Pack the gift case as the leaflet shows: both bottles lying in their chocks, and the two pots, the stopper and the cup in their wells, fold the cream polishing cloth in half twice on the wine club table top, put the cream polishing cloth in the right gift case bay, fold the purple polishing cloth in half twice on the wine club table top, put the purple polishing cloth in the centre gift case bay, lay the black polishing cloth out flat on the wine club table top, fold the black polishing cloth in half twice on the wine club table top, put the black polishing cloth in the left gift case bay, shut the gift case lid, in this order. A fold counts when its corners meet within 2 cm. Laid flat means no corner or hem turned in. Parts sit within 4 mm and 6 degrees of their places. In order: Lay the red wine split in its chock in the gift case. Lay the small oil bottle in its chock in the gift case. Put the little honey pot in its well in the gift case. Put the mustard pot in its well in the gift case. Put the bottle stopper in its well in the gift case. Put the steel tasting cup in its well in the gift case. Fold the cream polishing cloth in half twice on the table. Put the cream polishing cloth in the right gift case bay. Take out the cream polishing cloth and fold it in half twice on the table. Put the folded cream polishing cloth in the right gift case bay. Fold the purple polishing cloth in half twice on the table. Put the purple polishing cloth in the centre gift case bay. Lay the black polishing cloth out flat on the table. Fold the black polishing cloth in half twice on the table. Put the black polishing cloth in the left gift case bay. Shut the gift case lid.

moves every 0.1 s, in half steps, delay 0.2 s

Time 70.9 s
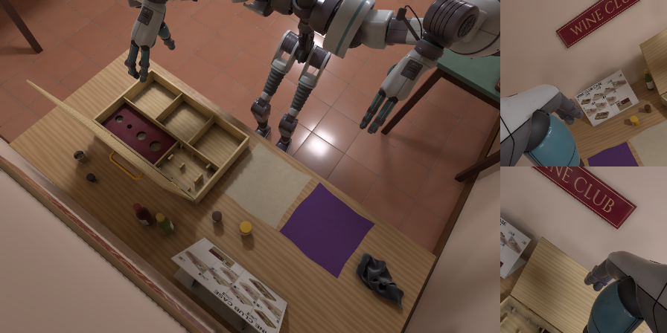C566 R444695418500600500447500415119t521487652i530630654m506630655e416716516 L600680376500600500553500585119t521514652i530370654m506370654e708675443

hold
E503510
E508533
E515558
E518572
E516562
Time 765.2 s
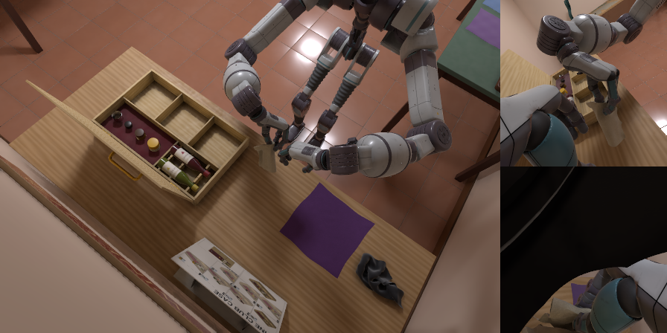C566 R545789401506591458599500514000t522544654i530564655m505562655e510789512 L562767370499600500585501447050t521477653i530407654m506407655e681748391

R487488527492526499500 L515508497500484500500
R486488528490528497500 L516508495500482500500
R486492528492528496500 L518512497500484500500
R485490523490528497500 L516512495500484500500
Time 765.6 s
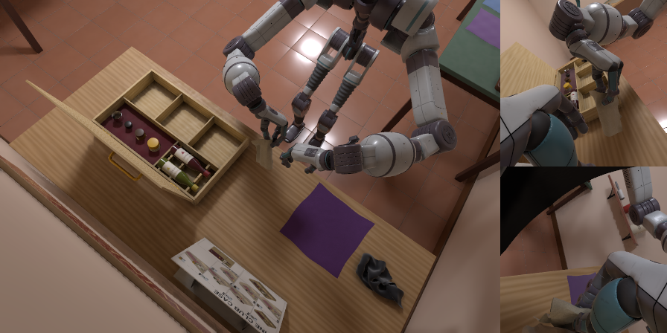C566 R543787405499588453600500497000t522544654i530564655m505562655e508792520 L565768369499600500590500456050t521477653i530407654m506407655e685748391

R485490523492528499500 L515512494500484500500
R486492525492528499500 L515512494500484500500
R486488525492528499500 L516510495500484500500
R486490525490530497500 L518512497500484500500
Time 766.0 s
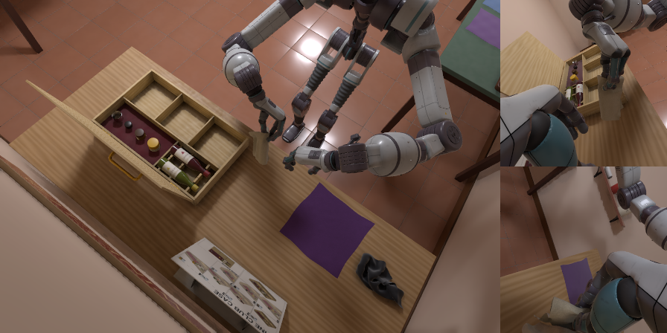C566 R539785410490586450597498477000t522544654i530564655m505562655e506797530 L568771368500600500594500466050t521477653i530407654m506407655e691749392

R485488526490530497500 L518514497502484499500
R481490529493528498500 L516514495502484499500
R478492531493528498500e500520540 L515512494503482500500
R475492533496528495500e501520539 L518512494503482500500e531498505
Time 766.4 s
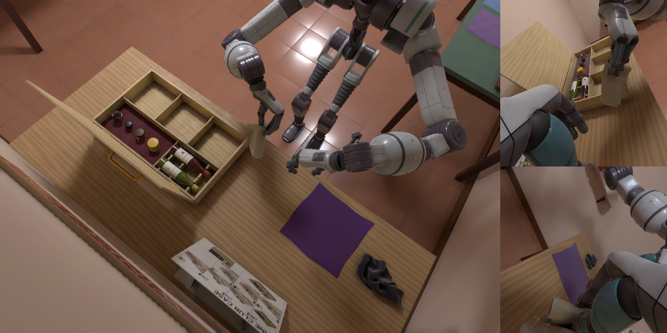C566 R536783415481583447590494457000t522544654i531564655m505562655e505801539 L572773368500600501597500477050t521477653i530407654m506407655e697750393

R472496536500528493500 L518514494503484500500
R468492538501528492500 L518510494501484502500
R468500541502528489500 L518514497502484499500
R466498542502528489500 L518514497502484499500
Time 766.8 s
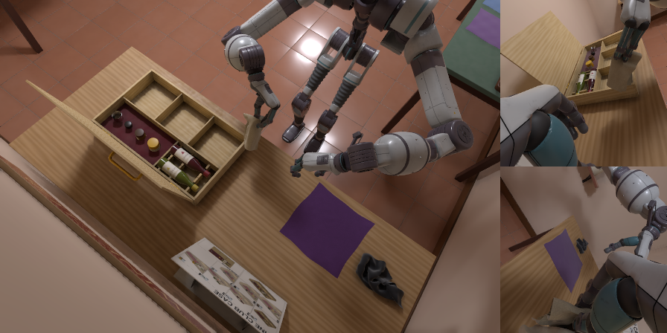C566 R530781422474583451580490440000t522544654i531564655m505562655e505804548 L575776366500600502599500489050t521477653i530407654m506407655e703750394

R466498542503528490500 L516514495502484499500
R466498542503528490500 L516516495503484500500
R466498542503528490500 L518514494501484502500
R466498542501528492500 L519514496501484502500
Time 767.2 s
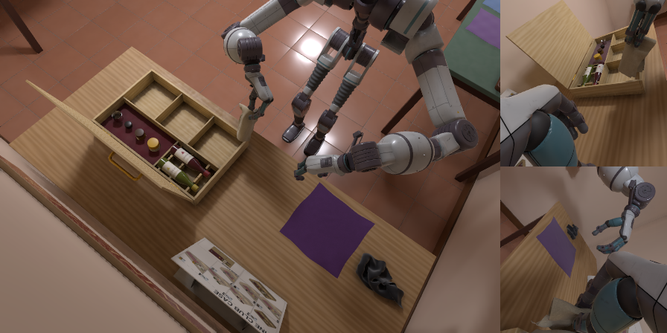C566 R523781431471586457565485426000t522544654i531564655m505562655e505806557 L579779366500600504600500501050t521477653i530407654m506407655e708751395

R465498540501528492500e503508535 L518514494502484499500
R464498542503528490500e504508532 L518514497502484499500
R462500543503530490500 L519514496501484502500
R460502544503530490500 L519512496501484502500
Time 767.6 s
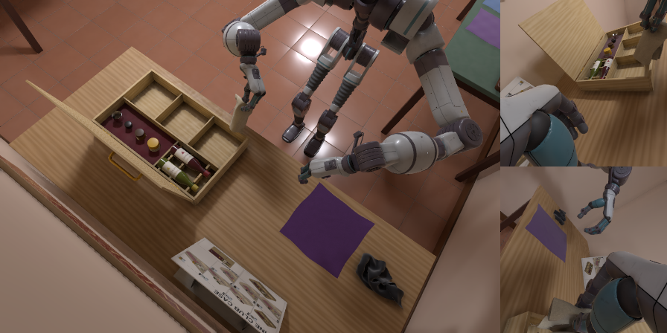C566 R516781440470588464548482414000t522544654i531564655m505562655e505807565 L583781365499600505599500513050t521477653i530407654m506407655e713751397

R456502545501528492500 L519510496501484502500
R453504547503528490500 L519512496502482499500
R450508550502528489500 L518516497502482499500
R445508550502528489500e508506544 L518514497501484502500
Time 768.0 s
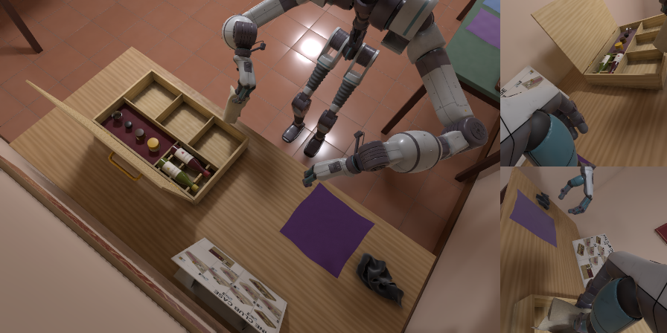C566 R507781450470591471528480406000t522544654i531564655m505562655e505808573 L587784364498600506597501525050t521477653i530407654m506407655e719751398

R442508550502528489500e509506543 L519514496501484502500
R442508553502528489500e508504544 L519512496501484502500
R441510555502528489500e507502547 L518514497503484500500
R440512557502528489500e509502546 L518514497503484500500
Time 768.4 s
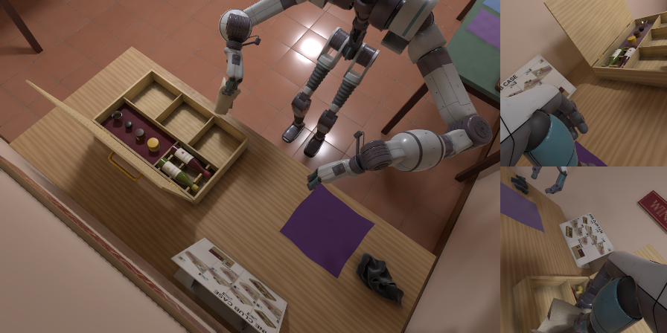C566 R496783460473594478507479402000t522544654i531564655m505562655e507809582 L590787363497600507593501536050t521477653i530407654m506407655e724752400

R440510557502528489500e509500543 L516512495500484500500
R438510558502528489500e510500540 L519514496500484500500
R437508556502528489500e509500536 L520516497500484500500
R437510553502528489500e508500531 L520516497503484500500
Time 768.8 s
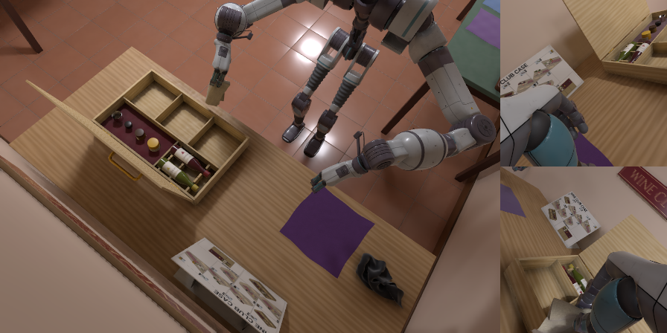C566 R484785472478596483486480403000t521544654i531564655m505562655e509810592 L594790362495600507588501547050t521477653i530407654m506407655e728752402

R439512552502528489500e509500528 L519514499503484500500
R440514554502528489500e510502527 L518516497501482502500
R440510554501528492500e508500524 L518514497500482500500
R440514554503526490500e507500522 L519514499500484500500
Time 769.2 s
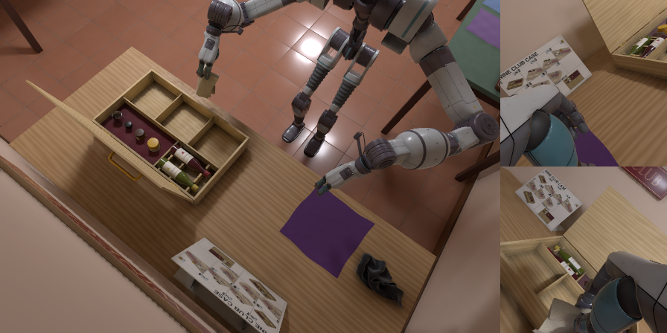C566 R472787484483598487466482408000t521544654i531564655m505562655e511810599 L598793362494599508582500557050t521477653i530407654m506407655e732752404

R439516552503524490500 L519514499501484502500
R437518549503520490500 L520516497501484502500
R436520545504512492500 L519518499503484500500
R434524541505508494500 L519516499501484502500
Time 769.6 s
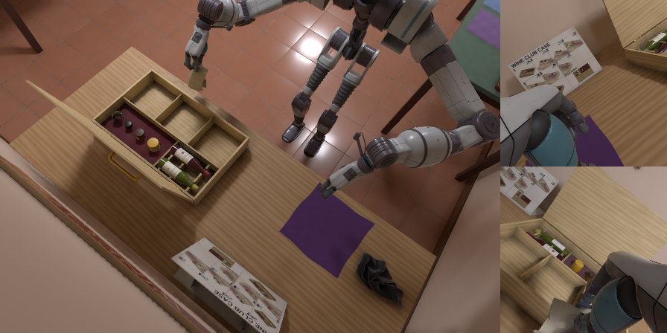C566 R459790495489599491448486415000t521544654i531564655m505562655e513810603 L602796361492599508575501567050t521477653i530407654m506407655e736751406

R432530540504508495500 L518516501501484502500e519492509
R434534541504508495500 L520516500501484502500
R436532542504506495500 L519514499501484502500
R449524532504506495500 L514514499503488500500
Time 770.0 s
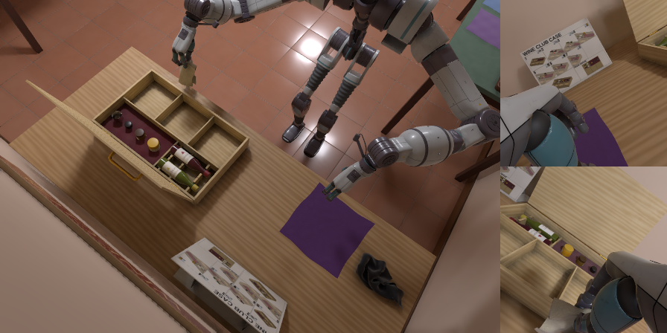C566 R446796504494600494443491419000t521544654i531564655m505562655e512809607 L605799361490599508566501575050t521477653i530407654m506407655e739751408

R465516520e499498498 L512510499502492499500
R483506510502502499500 L507504500500496500500
hold
L500500500
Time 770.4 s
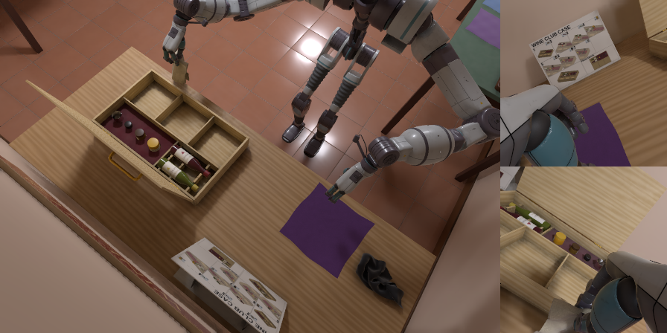C566 R436800510497600496440495420000t521544654i531564655m505562655e512807609 L608801361489599508560500580050t521477653i530407654m506407655e742751409

hold
hold
hold
R494502492502500499500
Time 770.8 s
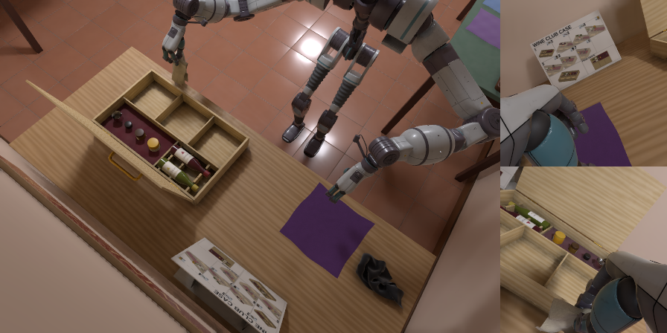C566 R436800510497600496440495420000t521544654i531564655m505562655e512807609 L608801361489599508560500580050t521477653i530407654m506407655e742751409

R488504484503500498500
R482506476505500496500
R479510471505500496500
R477512469505500496500
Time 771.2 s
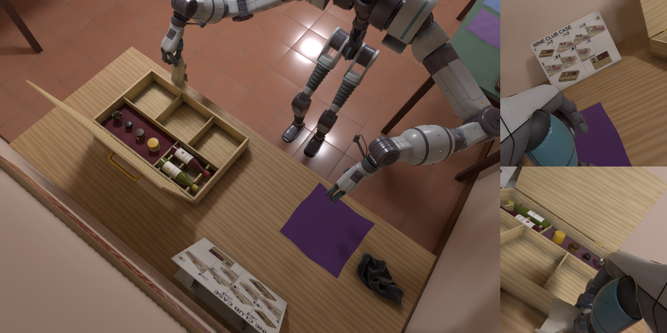C566 R435801508498600498440497420000t521544654i531564655m505562655e510806607 L608801361489599508560500580050t521477653i530407654m506407655e742751409

R477512469505500496500
R477512469506500495500
R476512468508500497500
R477512469508500497500
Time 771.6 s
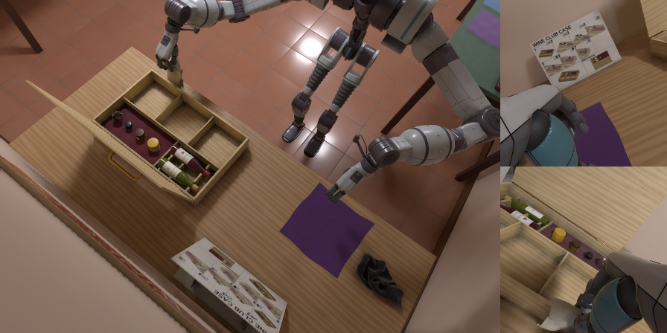C566 R430803502502600502440502420000t521544654i531564655m505562655e505803601 L608801361489599508560500580050t521477653i530407654m506407655e742751409

R477514469506500495500
R479514471506500495500
R477516469508500494500
R479518471510500493500
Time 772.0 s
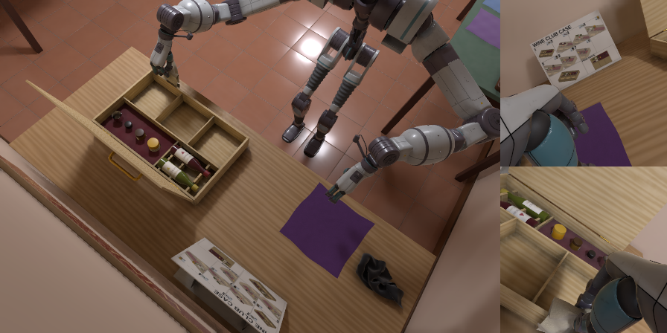C566 R426806496506600507440509421000t521544654i531564655m505562655e501800593 L608801361489599508560500580050t521477653i530407654m506407655e742751409

R479520471510500493500
R480520470510500493500
R481518471511500495500
R486512478509500496500
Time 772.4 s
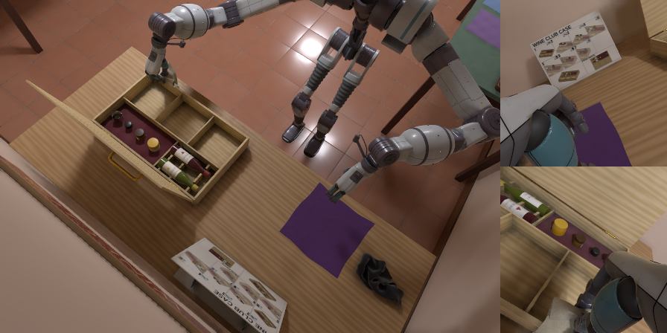C566 R421810490511598514441518421000t521544654i531564655m505562655e497797584 L608802361489599508560500580050t521477653i530407654m506407655e742751409

R489508485
R494504492502502499500
R499502498
hold
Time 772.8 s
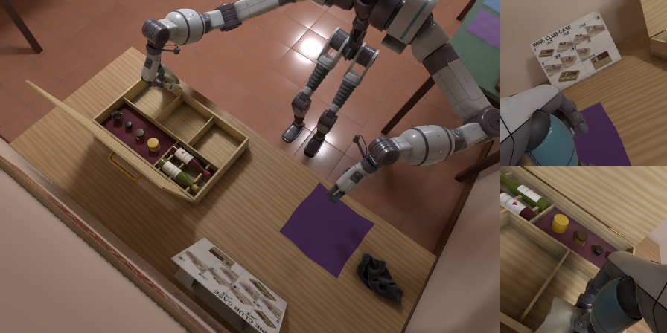C566 R419813486514597519441524423000t521544654i531564655m505562655e494794576 L608802361489599508560500580050t521477653i530407654m506407655e742751409

hold
hold
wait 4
R499502498500494500500
R498504497502490499500
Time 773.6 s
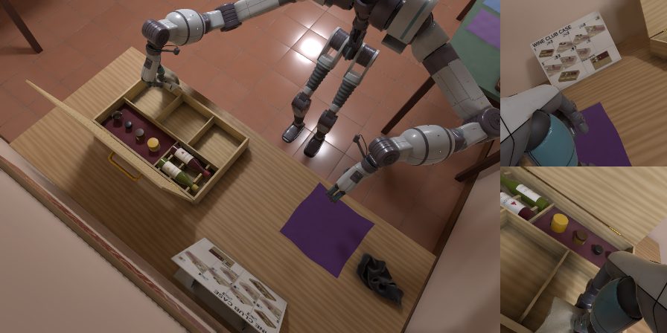C566 R419813486515597519441524423000t521544654i531564655m505562655e494794576 L608801361489599508560500580050t521477653i530407654m506407655e742751409

R496504498503488498500
R498504497506486498500
R498504497506482498500
R499506496505482496500
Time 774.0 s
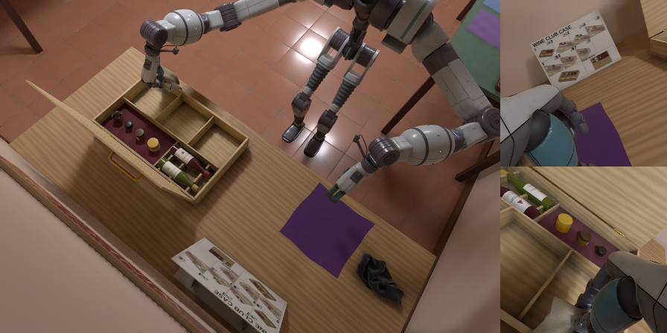C566 R418813486514597522447526420000t521544654i531564655m505562655e493793575 L608801361489599508560500580050t521477653i530407654m506407655e742751409

R496502495503482498500
R499504496504484499500
R499504496506484498500
R499506496505484496500
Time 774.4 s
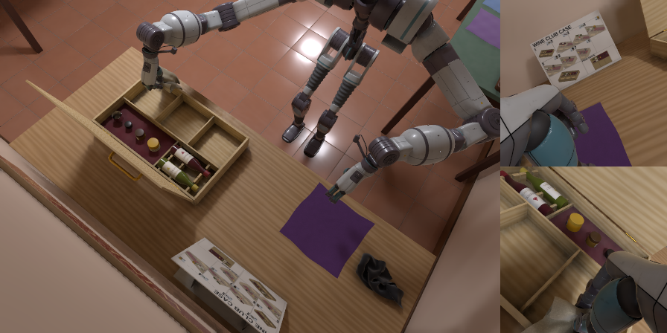C566 R418814485512595527458530414000t521544654i531564655m505562655e492790572 L608801361489599508560500580050t521477653i530407654m506407655e742751409

R499506496505482496500
R499506496504482499500
R498504497504482499500
R499506496506484498500
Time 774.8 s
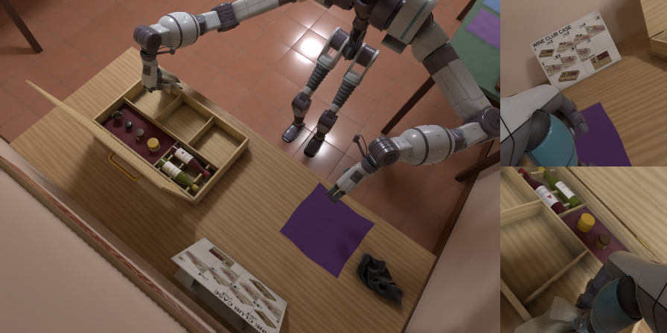C566 R418815485511594532469534411000t521544654i531564655m505562655e491788569 L608802361489599508560500580050t521477653i530407654m506407655e742751409

R497506492508486497500
R496508488509488496500
R495510484512490496500
R496512481516492498500
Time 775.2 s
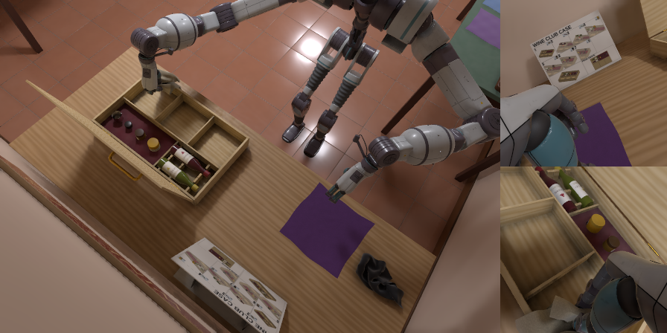C566 R417816484508592537480538410000t521544654i531564655m505562655e490786565 L608801361489599508560500580050t521477653i530407654m506407655e742751409

R497514480516494498500
R499514481516496498500
R498510487513496498500
R498506491509498498500
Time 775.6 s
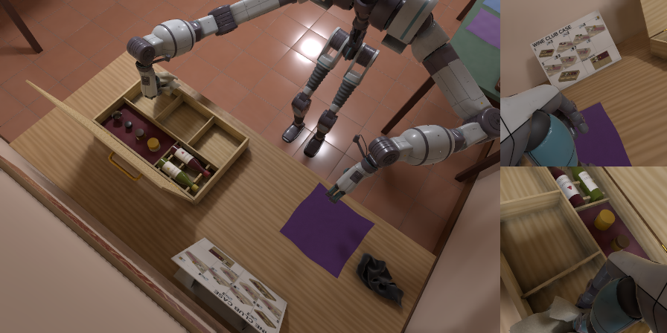C566 R416819481508588547485548414000t521544654i531564655m505562655e488782557 L608802361489599508560500580050t521477653i530407654m506407655e742751409

hold
R502502499501500502500
hold
R500500500
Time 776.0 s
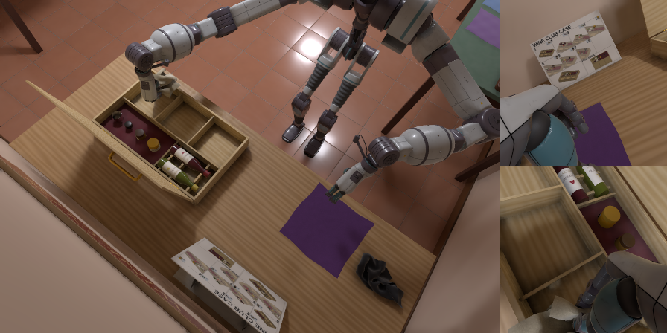C566 R416820479508585552487553416000t521544654i531564655m505562655e488779551 L608802361489599508560500580050t521477653i530407654m506407655e742751409

hold
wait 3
R499500498500504500500
R498500497497508500500
R494500495496512501500
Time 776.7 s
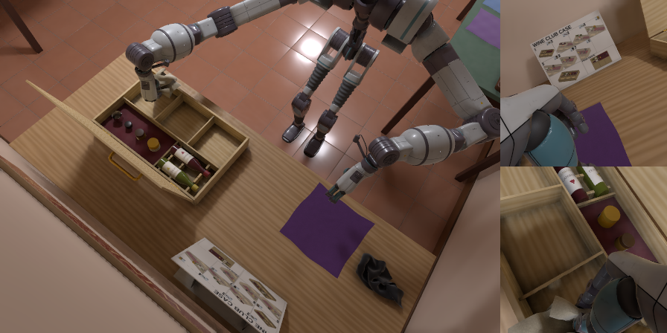C566 R416820479508585552486553416000t521544654i531564655m505562655e488779551 L608801361489599508560500580050t521477653i530407654m506407655e742751409

R494500495494516502500
R492500493494518502500
R492500493492518503500
R494500492492518503500
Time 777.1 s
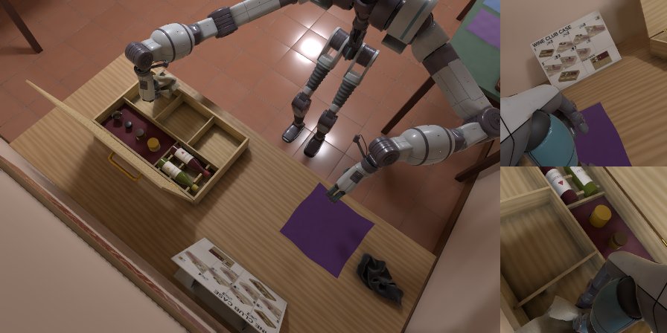C566 R415820478512587549478550416000t521544654i531564655m505562655e488780551 L608801361489599508560500580050t521477653i530407654m506407655e742751409

R494502492494518502500
R491502492494518502500
R490504490494516502500
R488506487494516502500
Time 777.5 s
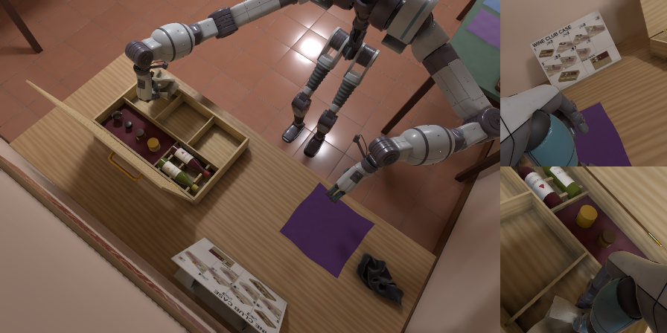C566 R414820476517589543467546418000t521544654i531564655m505562655e489781552 L608801361489599508560500580050t521477653i530407654m506407655e742751409

R485510483497516502500
R481512481497518502500
R483510480497516502500
R487508485497512502500
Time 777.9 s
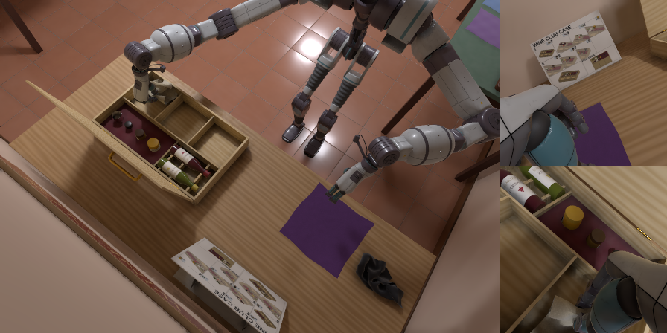C566 R411822473521590538456543421000t521544654i531564655m505562655e489781550 L608801361489599508560500580050t521477653i530407654m506407655e742751409

R493506490500508503500
hold
hold
R500500500498500501500
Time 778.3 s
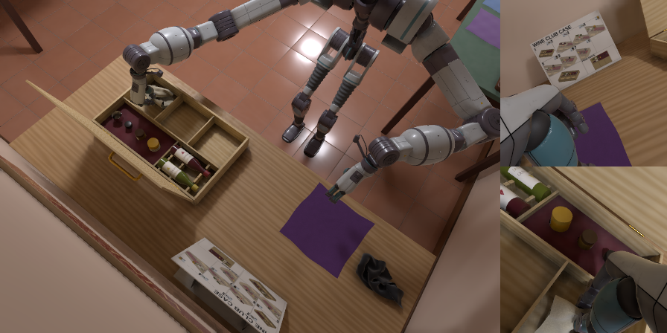C566 R409824470523591534450542424000t521544654i531564655m505562655e490780547 L608802361489599508560500580050t521477653i530407654m506407655e742751409

hold
hold
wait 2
R503504500498500501500t502524491i498484493m501493496
R504506499495500504500t504536485i498476489m502489494
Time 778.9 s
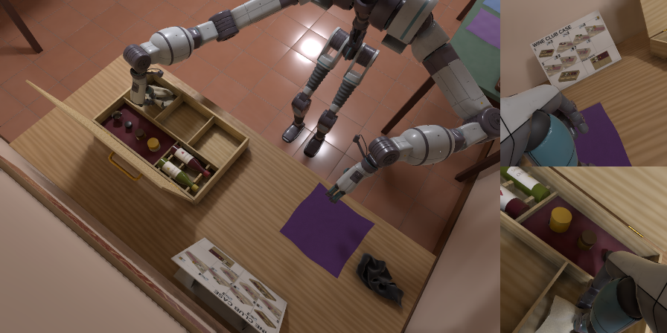C566 R409824470523591534449541424000t521544654i531564655m505562655e490781547 L608801361489599508560500580050t521477653i530407654m506407655e742751409

R506508498492500506500t505541482i498472487m502487493
R506506495491500504500t506540482
R506508495491502504500
R505506496491502504500i498473487
